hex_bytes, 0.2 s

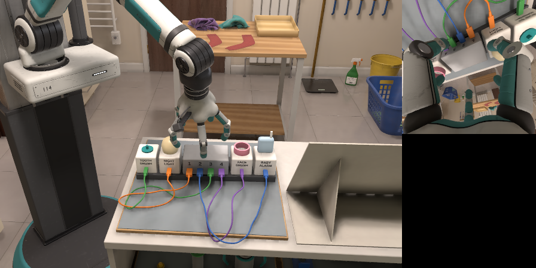R -7 546 878, 4 96 27, -16 -26 95, 120, tips 0 -69 147, 62 -20 147, 39 54 147, -40 56 147, -63 -21 147. Base. Camera 1560, 0 53 85, 100 0 0

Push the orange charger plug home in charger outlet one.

83A7B883E7487A78FB56480083E8007F780A8007D27C88008387B380083F814800800800800
